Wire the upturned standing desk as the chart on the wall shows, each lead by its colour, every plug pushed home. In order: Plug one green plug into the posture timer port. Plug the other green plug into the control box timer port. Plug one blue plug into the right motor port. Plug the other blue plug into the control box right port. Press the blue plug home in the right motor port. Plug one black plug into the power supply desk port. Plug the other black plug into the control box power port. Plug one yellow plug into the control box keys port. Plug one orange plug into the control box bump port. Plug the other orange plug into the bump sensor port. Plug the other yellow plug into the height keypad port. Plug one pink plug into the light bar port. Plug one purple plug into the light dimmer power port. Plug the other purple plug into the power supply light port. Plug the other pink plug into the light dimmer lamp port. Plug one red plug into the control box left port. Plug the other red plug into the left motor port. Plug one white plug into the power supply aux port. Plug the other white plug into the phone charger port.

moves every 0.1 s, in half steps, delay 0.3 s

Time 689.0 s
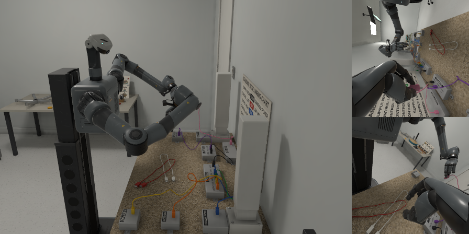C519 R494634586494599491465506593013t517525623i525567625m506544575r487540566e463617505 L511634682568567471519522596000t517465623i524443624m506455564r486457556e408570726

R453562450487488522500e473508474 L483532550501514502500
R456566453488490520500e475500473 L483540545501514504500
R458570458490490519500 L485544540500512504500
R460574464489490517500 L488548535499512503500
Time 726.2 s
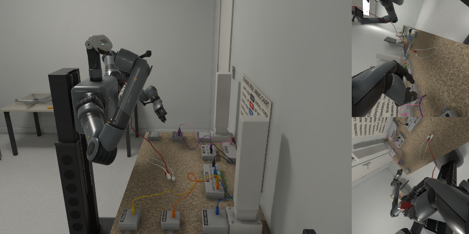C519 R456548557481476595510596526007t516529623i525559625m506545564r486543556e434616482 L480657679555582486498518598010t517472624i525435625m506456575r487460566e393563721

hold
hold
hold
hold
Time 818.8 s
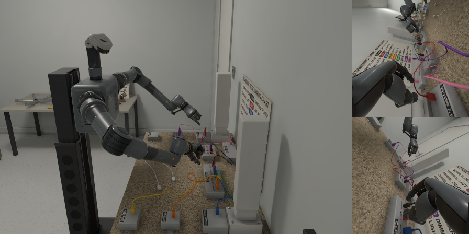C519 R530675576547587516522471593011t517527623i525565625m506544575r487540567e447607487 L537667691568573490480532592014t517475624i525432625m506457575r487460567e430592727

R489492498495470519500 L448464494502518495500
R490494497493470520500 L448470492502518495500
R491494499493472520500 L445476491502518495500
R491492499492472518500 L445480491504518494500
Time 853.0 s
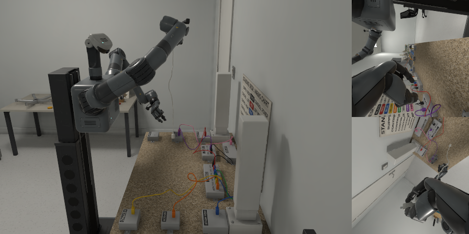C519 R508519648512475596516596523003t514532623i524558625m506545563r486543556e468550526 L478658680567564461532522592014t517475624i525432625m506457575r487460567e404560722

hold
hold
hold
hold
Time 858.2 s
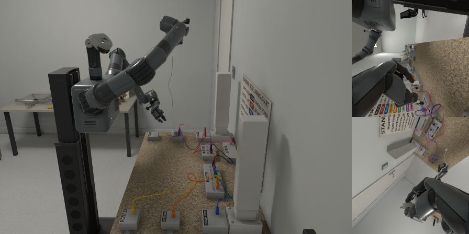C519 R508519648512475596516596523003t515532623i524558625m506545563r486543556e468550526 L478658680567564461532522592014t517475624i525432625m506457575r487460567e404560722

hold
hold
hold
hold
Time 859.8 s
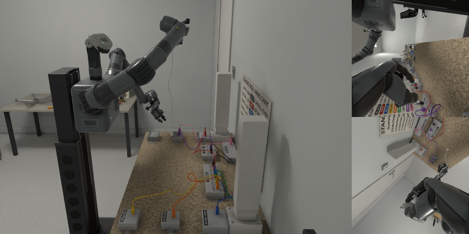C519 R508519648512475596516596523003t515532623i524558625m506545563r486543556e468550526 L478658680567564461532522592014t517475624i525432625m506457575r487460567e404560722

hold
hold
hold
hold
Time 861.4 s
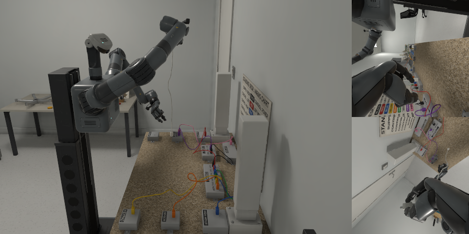C519 R508519648512475596516596523003t515532623i524558625m506545563r486543556e468550526 L478658680567564461532522592014t517475624i525432625m506457575r487460567e404560722

hold
hold
hold
hold
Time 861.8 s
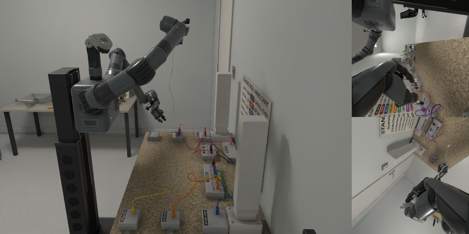C519 R508519648512475596516596523003t515532623i524558625m506545563r486543556e468550526 L478658680567564461532522592014t517475624i525432625m506457575r487460567e404560722

hold
hold
hold
hold
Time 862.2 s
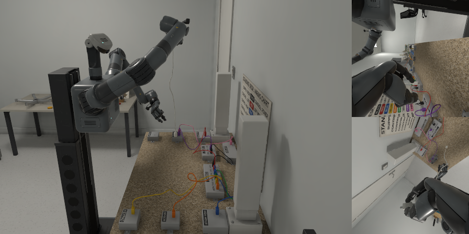C519 R508519648512475596516596523003t515532623i524558625m506545563r486543556e468550526 L478658680567564461532522592014t517475624i525432625m506457575r487460567e404560722

hold
hold
hold
hold
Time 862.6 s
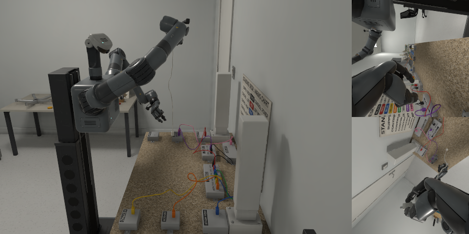C519 R508519648512475596516596523003t515532623i524558625m506545563r486543556e468550526 L478658680567564461532522592014t517475624i525432625m506457575r487460567e404560722

hold
hold
hold
hold
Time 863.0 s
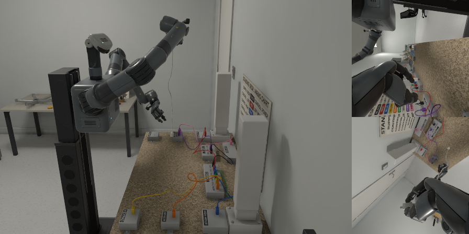C519 R508519648512475596516596523003t515532623i524558625m506545563r486543556e468550526 L478658680567564461532522592014t517475624i525432625m506457575r487460567e404560722

hold
hold
hold
hold
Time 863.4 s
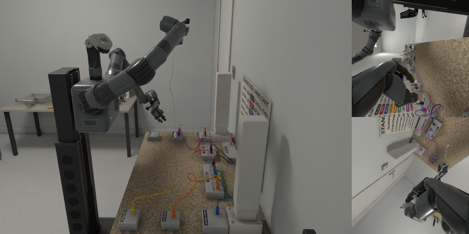C519 R508519648512475596516596523003t515532623i524558625m506545563r486543556e468550526 L478658680567564461532522592014t517475624i525432625m506457575r487460567e404560722

hold
hold
hold
hold
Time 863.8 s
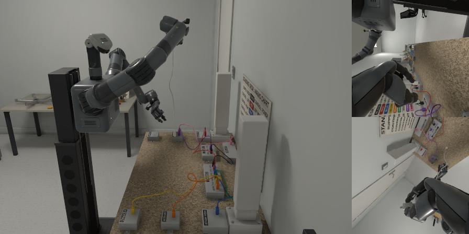C519 R508519648512475596516596523003t515532623i524558625m506545563r486543556e468550526 L478658680567564461532522592014t517475624i525432625m506457575r487460567e404560722

hold
hold
hold
hold
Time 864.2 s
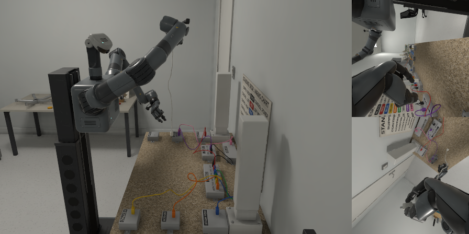C519 R508519648512475596516596523003t515532623i524558625m506545563r486543556e468550526 L478658680567564461532522592014t517475624i525432625m506457575r487460567e404560722

hold
hold
hold
hold
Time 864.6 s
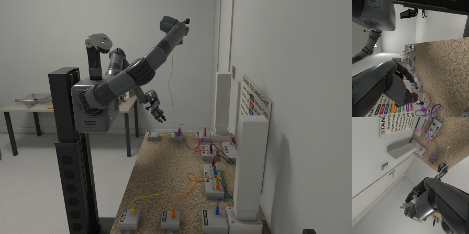C519 R508519648512475596516596523003t515532623i524558625m506545563r486543556e468550526 L478658680567564461532522592014t517475624i525432625m506457575r487460567e404560722

hold
hold
hold
hold
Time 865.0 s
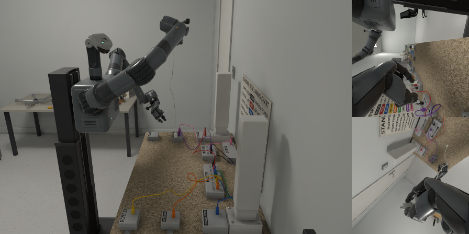C519 R508519648512475596516596523003t515532623i524558625m506545563r486543556e468550526 L478658680567564461532522592014t517475624i525432625m506457575r487460567e404560722

hold
hold
hold
hold
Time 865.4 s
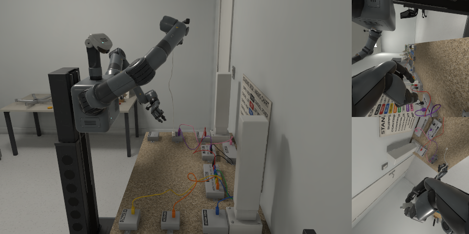C519 R508519648512475596516596523003t515532623i524558625m506545563r486543556e468550526 L478658680567564461532522592014t517475624i525432625m506457575r487460567e404560722

hold
hold
hold
hold
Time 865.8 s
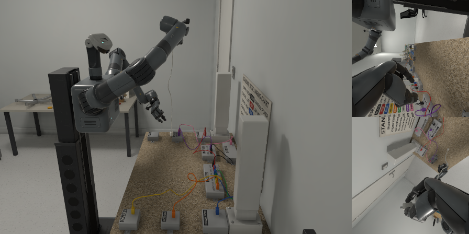C519 R508519648512475596516596523003t515532623i524558625m506545563r486543556e468550526 L478658680567564461532522592014t517475624i525432625m506457575r487460567e404560722

hold
hold
hold
hold
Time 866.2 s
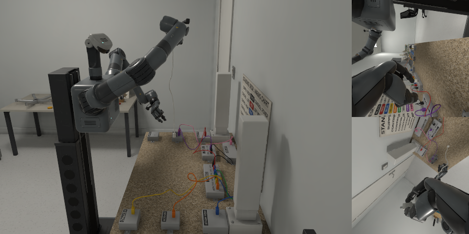C519 R508519648512475596516596523003t515532623i524558625m506545563r486543556e468550526 L478658680567564461532522592014t517475624i525432625m506457575r487460567e404560722

hold
hold
hold
hold
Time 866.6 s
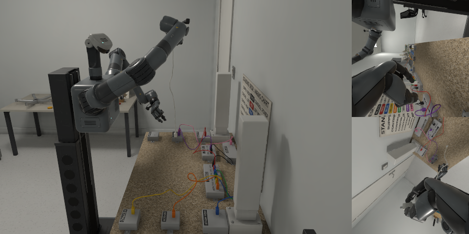C519 R508519648512475596516596523003t515532623i524558625m506545563r486543556e468550526 L478658680567564461532522592014t517475624i525432625m506457575r487460567e404560722

hold
hold
hold
hold
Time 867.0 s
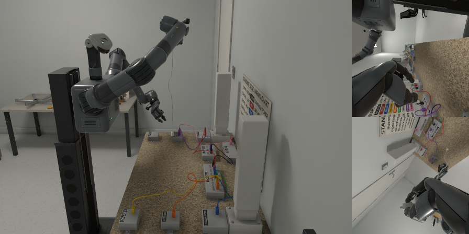C519 R508519648512475596516596523003t515532623i524558625m506545563r486543556e468550526 L478658680567564461532522592014t517475624i525432625m506457575r487460567e404560722

hold
hold
hold
hold
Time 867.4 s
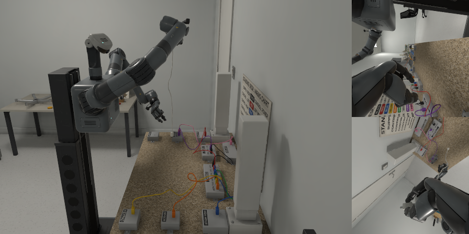C519 R508519648512475596516596523003t515532623i524558625m506545563r486543556e468550526 L478658680567564461532522592014t517475624i525432625m506457575r487460567e404560722

hold
hold
hold
hold
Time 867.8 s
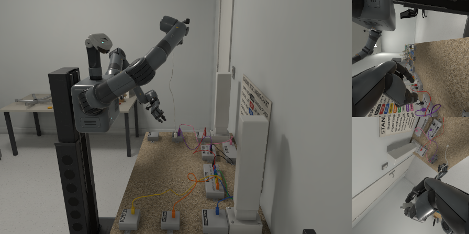C519 R508519648512475596516596523003t515532623i524558625m506545563r486543556e468550526 L478658680567564461532522592014t517475624i525432625m506457575r487460567e404560722

hold
hold
hold
hold
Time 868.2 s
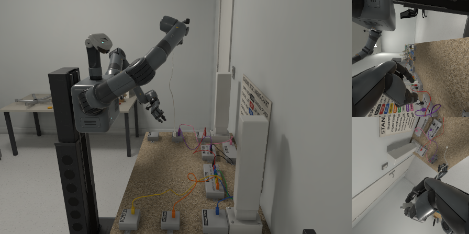C519 R508519648512475596516596523003t515532623i524558625m506545563r486543556e468550526 L478658680567564461532522592014t517475624i525432625m506457575r487460567e404560722

hold
hold
hold
hold
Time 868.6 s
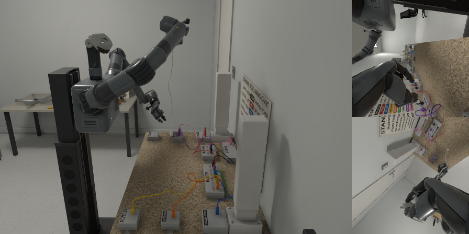C519 R508519648512475596516596523003t515532623i524558625m506545563r486543556e468550526 L478658680567564461532522592014t517475624i525432625m506457575r487460567e404560722

hold
hold
hold
hold
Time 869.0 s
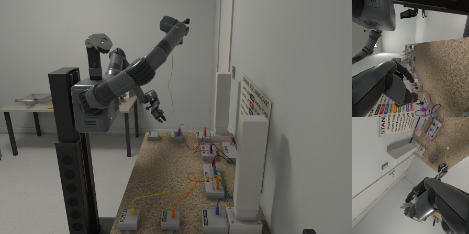C519 R508519648512475596516596523003t515532623i524558625m506545563r486543556e468550526 L478658680567564461532522592014t517475624i525432625m506457575r487460567e404560722

hold
hold
hold
hold
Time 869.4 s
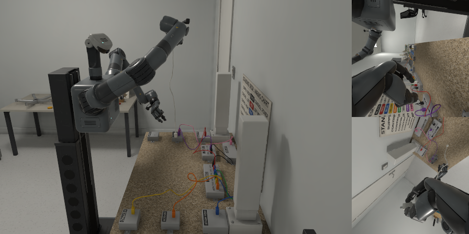C519 R508519648512475596516596523003t515532623i524558625m506545563r486543556e468550526 L478658680567564461532522592014t517475624i525432625m506457575r487460567e404560722

hold
hold
hold
hold
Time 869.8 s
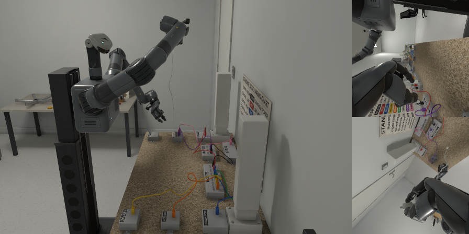C519 R508519648512475596516596523003t515532623i524558625m506545563r486543556e468550526 L478658680567564461532522592014t517475624i525432625m506457575r487460567e404560722

hold
hold
hold
hold
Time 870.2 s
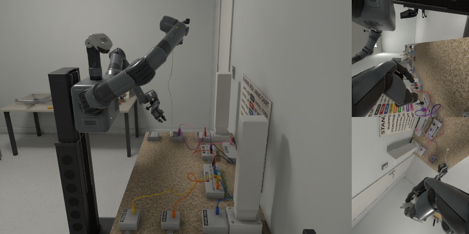C519 R508519648512475596516596523003t515532623i524558625m506545563r486543556e468550526 L478658680567564461532522592014t517475624i525432625m506457575r487460567e404560722

hold
hold
hold
hold
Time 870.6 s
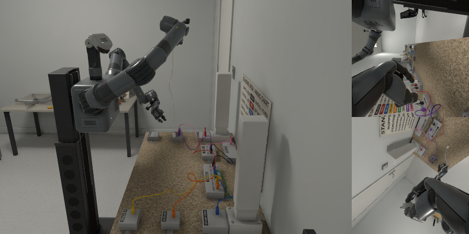C519 R508519648512475596516596523003t515532623i524558625m506545563r486543556e468550526 L478658680567564461532522592014t517475624i525432625m506457575r487460567e404560722

hold
hold
hold
hold
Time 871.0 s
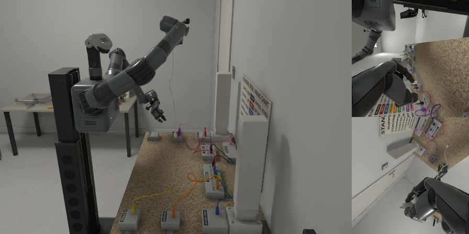C519 R508519648512475596516596523003t515532623i524558625m506545563r486543556e468550526 L478658680567564461532522592014t517475624i525432625m506457575r487460567e404560722

hold
hold
hold
hold
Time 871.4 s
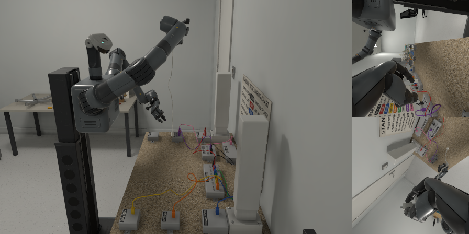C519 R508519648512475596516596523003t515532623i524558625m506545563r486543556e468550526 L478658680567564461532522592014t517475624i525432625m506457575r487460567e404560722

hold
hold
hold
hold
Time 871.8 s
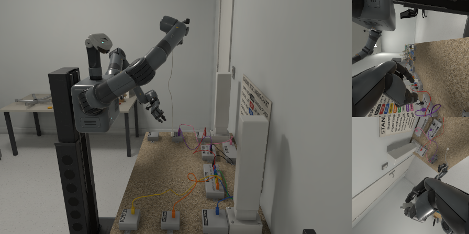C519 R508519648512475596516596523003t515532623i524558625m506545563r486543556e468550526 L478658680567564461532522592014t517475624i525432625m506457575r487460567e404560722

hold
hold
hold
hold
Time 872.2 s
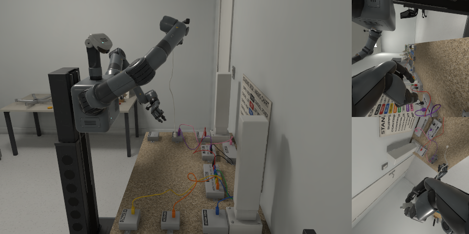C519 R508519648512475596516596523003t515532623i524558625m506545563r486543556e468550526 L478658680567564461532522592014t517475624i525432625m506457575r487460567e404560722

hold
hold
hold
hold
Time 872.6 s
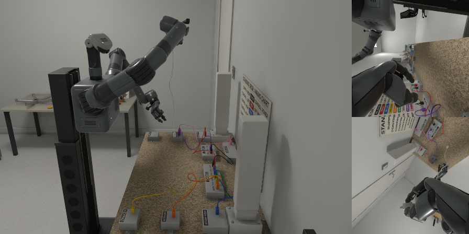C519 R508519648512475596516596523003t515532623i524558625m506545563r486543556e468550526 L478658680567564461532522592014t517475624i525432625m506457575r487460567e404560722

hold
hold
hold
hold
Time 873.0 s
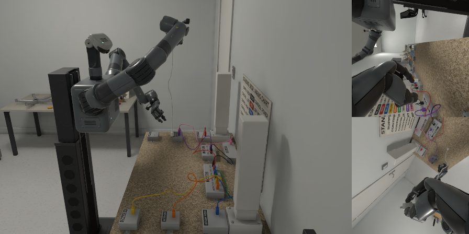C519 R508519648512475596516596523003t515532623i524558625m506545563r486543556e468550526 L478658680567564461532522592014t517475624i525432625m506457575r487460567e404560722

hold
hold
hold
hold
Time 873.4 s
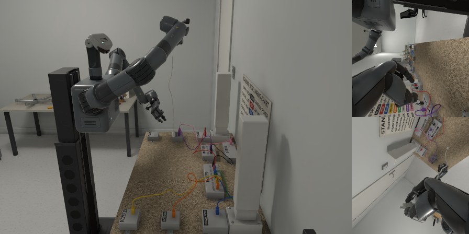C519 R508519648512475596516596523003t515532623i524558625m506545563r486543556e468550526 L478658680567564461532522592014t517475624i525432625m506457575r487460567e404560722

hold
hold
hold
hold
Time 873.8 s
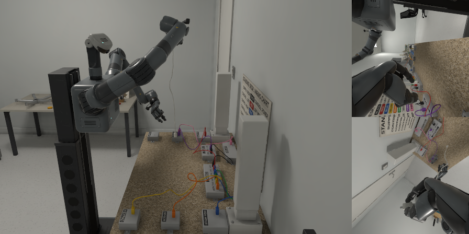C519 R508519648512475596516596523003t515532623i524558625m506545563r486543556e468550526 L478658680567564461532522592014t517475624i525432625m506457575r487460567e404560722

hold
hold
hold
hold
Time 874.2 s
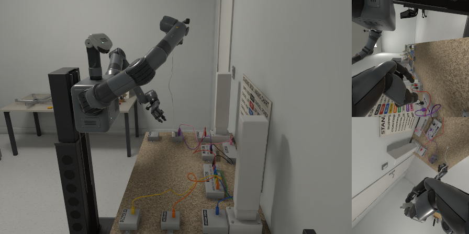C519 R508519648512475596516596523003t515532623i524558625m506545563r486543556e468550526 L478658680567564461532522592014t517475624i525432625m506457575r487460567e404560722

hold
hold
hold
hold
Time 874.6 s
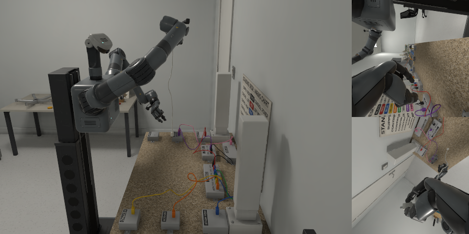C519 R508519648512475596516596523003t515532623i524558625m506545563r486543556e468550526 L478658680567564461532522592014t517475624i525432625m506457575r487460567e404560722

hold
hold
hold
hold
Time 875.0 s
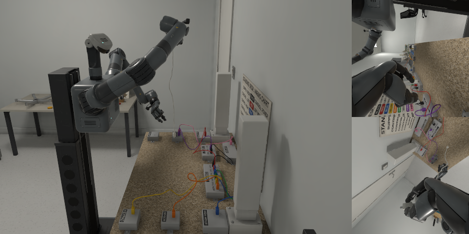C519 R508519648512475596516596523003t515532623i524558625m506545563r486543556e468550526 L478658680567564461532522592014t517475624i525432625m506457575r487460567e404560722

hold
hold
hold
hold
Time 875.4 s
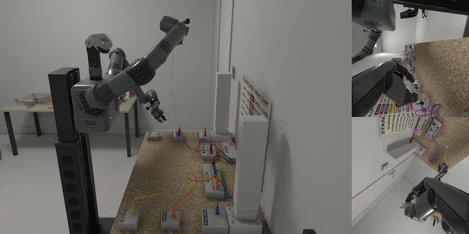C519 R508519648512475596516596523003t515532623i524558625m506545563r486543556e468550526 L478658680567564461532522592014t517475624i525432625m506457575r487460567e404560722

hold
hold
hold
hold
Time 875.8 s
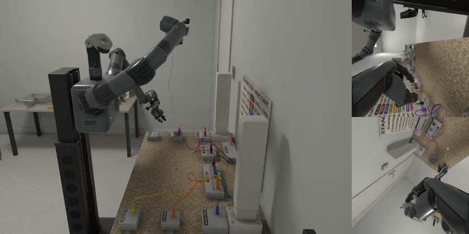C519 R508519648512475596516596523003t515532623i524558625m506545563r486543556e468550526 L478658680567564461532522592014t517475624i525432625m506457575r487460567e404560722

hold
hold
hold
hold
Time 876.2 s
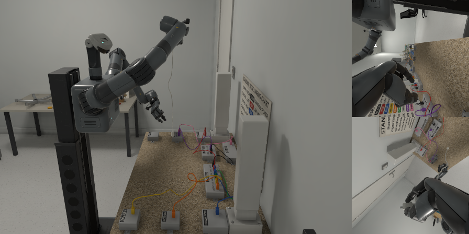C519 R508519648512475596516596523003t515532623i524558625m506545563r486543556e468550526 L478658680567564461532522592014t517475624i525432625m506457575r487460567e404560722

hold
hold
hold
hold
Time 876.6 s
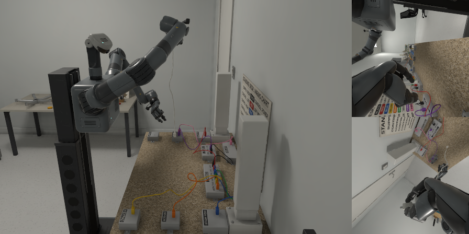C519 R508519648512475596516596523003t515532623i524558625m506545563r486543556e468550526 L478658680567564461532522592014t517475624i525432625m506457575r487460567e404560722

hold
hold
hold
hold
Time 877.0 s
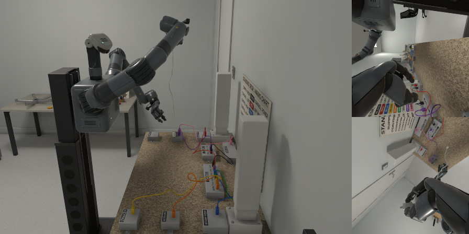C519 R508519648512475596516596523003t515532623i524558625m506545563r486543556e468550526 L478658680567564461532522592014t517475624i525432625m506457575r487460567e404560722

hold
hold
hold
hold
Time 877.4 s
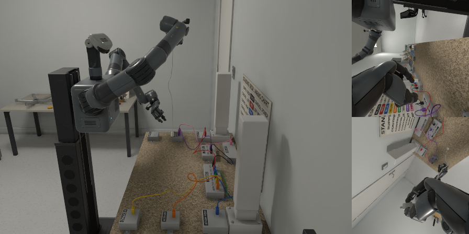C519 R508519648512475596516596523003t515532623i524558625m506545563r486543556e468550526 L478658680567564461532522592014t517475624i525432625m506457575r487460567e404560722

hold
hold
hold
hold
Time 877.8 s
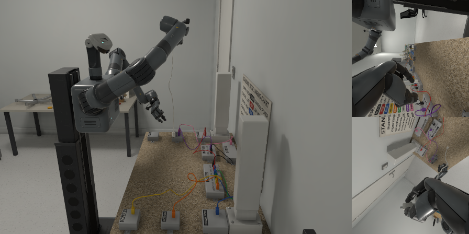C519 R508519648512475596516596523003t515532623i524558625m506545563r486543556e468550526 L478658680567564461532522592014t517475624i525432625m506457575r487460567e404560722

hold
hold
hold
hold
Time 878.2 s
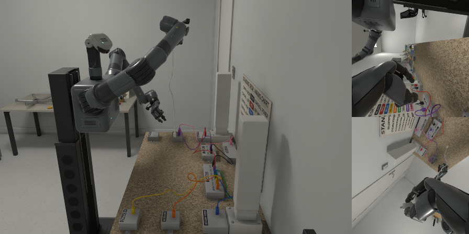C519 R508519648512475596516596523003t515532623i524558625m506545563r486543556e468550526 L478658680567564461532522592014t517475624i525432625m506457575r487460567e404560722

hold
hold
hold
hold
